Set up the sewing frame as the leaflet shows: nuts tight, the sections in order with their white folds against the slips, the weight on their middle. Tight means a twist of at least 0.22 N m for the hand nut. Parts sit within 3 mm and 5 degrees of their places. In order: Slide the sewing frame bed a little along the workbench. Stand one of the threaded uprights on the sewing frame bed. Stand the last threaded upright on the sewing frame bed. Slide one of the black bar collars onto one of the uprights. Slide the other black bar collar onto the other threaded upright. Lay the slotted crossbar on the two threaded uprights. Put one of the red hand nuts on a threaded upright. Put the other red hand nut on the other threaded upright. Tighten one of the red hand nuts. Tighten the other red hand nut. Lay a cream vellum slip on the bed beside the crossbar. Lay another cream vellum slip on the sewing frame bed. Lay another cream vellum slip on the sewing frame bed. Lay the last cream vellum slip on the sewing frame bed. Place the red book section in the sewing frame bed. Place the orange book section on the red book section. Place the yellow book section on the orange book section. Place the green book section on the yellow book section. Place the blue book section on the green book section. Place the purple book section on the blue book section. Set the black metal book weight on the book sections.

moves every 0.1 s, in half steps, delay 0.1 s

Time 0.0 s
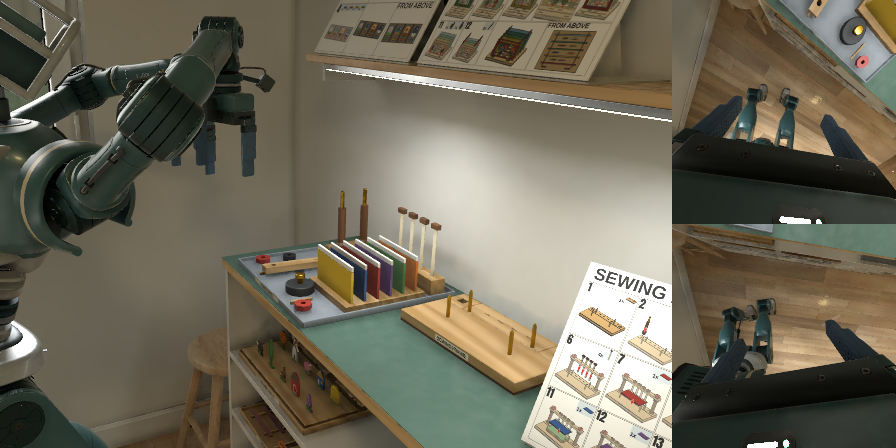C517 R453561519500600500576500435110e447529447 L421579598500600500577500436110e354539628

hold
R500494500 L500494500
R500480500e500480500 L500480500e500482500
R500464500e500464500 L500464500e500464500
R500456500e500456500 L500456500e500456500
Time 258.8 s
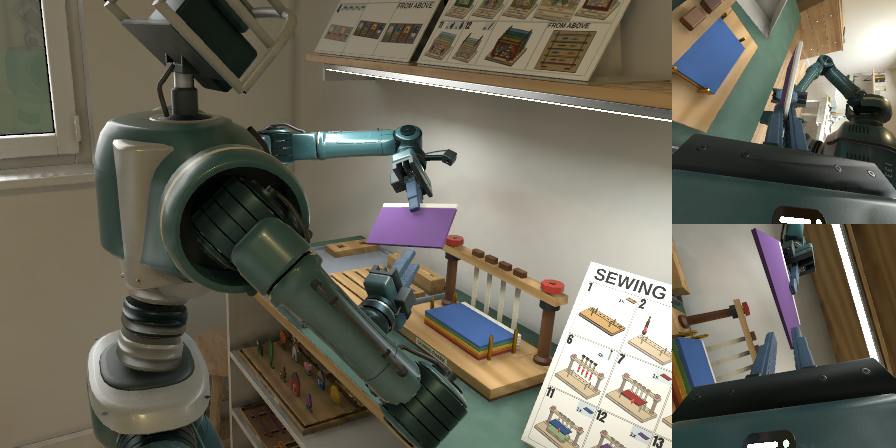C517 R537603531545455577466412468022e529608418 L542588555501547412454422458005e467568607

R491490498506494492500 L505492486
L501496496
L500498500500500500500
hold
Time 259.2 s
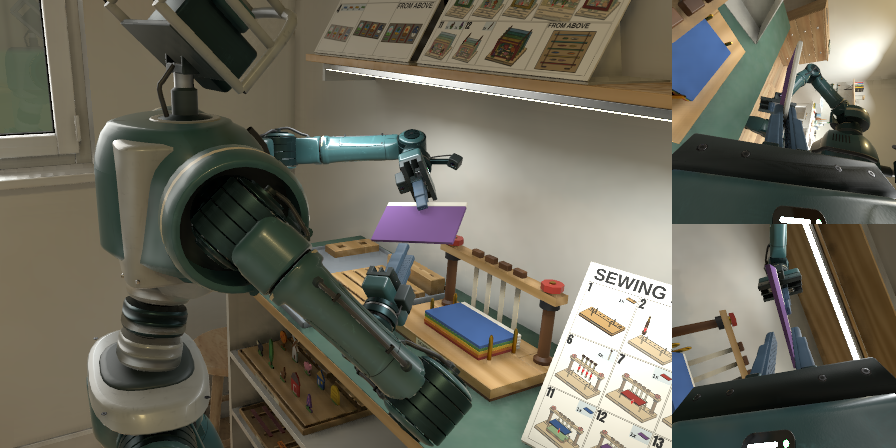C517 R535600531537447576461417461022e530607418 L544586550502541409460417462005e468569606

hold
hold
R502494507
R506488515498502499500
R511482526
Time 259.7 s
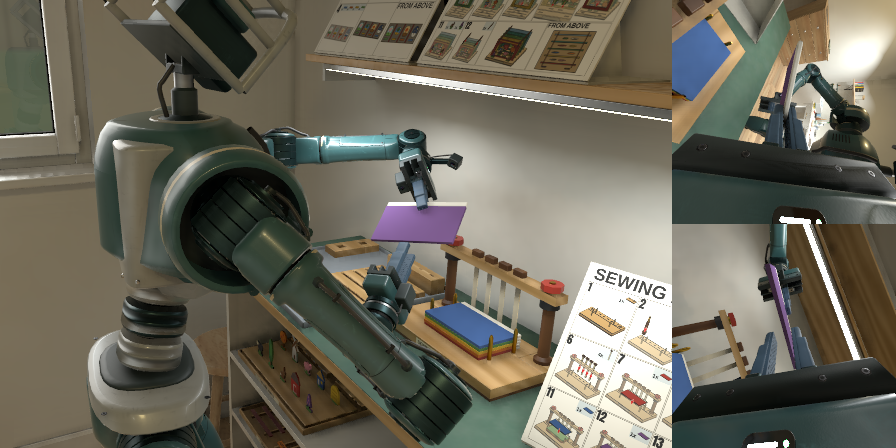C517 R535599532537447576461417461022e530607419 L544586550502541409460417462005e468569606

R513480530
R511482526
R507486518498500499500
R504492508
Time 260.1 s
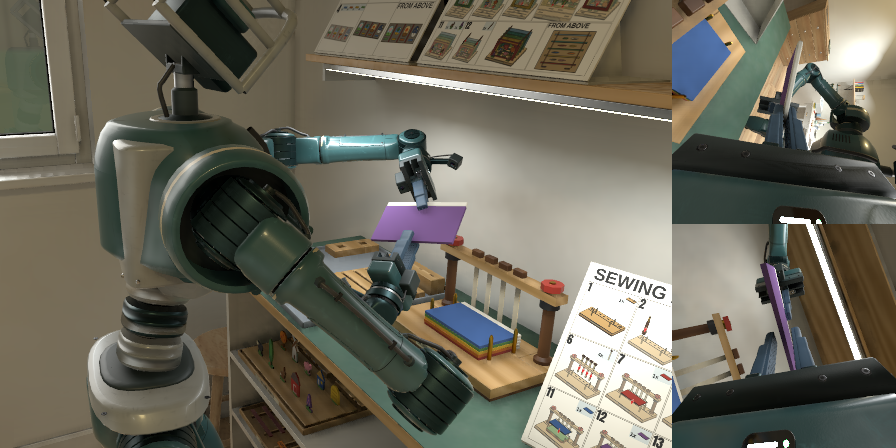C517 R538595538538447576460417462022e531607423 L544586550502541409460417462005e468569606

hold
hold
R500500500500500500478
hold
hold
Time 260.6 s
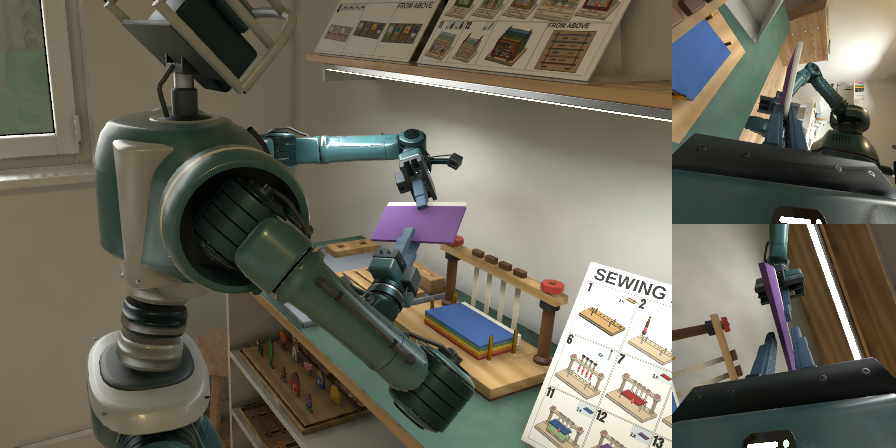C517 R538594538537447576459417463018e532607424 L544586550502541409460417462005e468569606

hold
hold
R500500500
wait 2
L500502500500500500514
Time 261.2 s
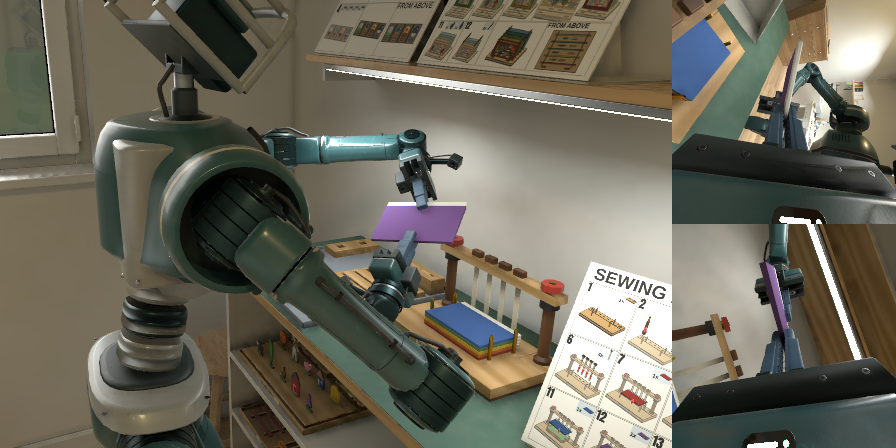C517 R538595538537447576459417462005e532607424 L544586550502541409460417462005e468569606

hold
hold
hold
R499502494502502501500 L499496504500500500521
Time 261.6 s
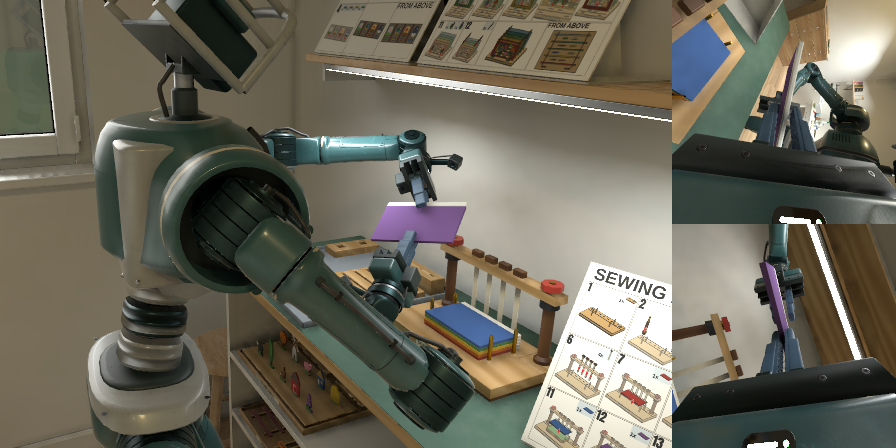C517 R538595538537448577459417463005e532607424 L544586550502541409460417462019e468570606

R498508486500504503500 L500492517
R503510480500512510500 L489494537504496501500
R511508476499522522500 L474502561514490501500
R518512476498528529500 L456518572522486501500e429482537
